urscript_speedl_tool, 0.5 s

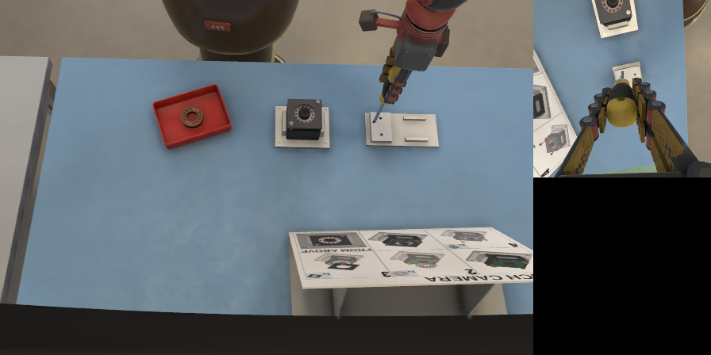R 242 818 489, -1 100 1, 18 -1 98, 30. Base. Camera 1029, 1 94 35, 100 -1 0

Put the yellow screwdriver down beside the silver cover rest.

speedl(in_tool([-0.038, -0.009, 0.051, 0.00, 0.00, -0.47]), a=5)
rq_move(255)
set_base([0.000, 0.000, 0.000])
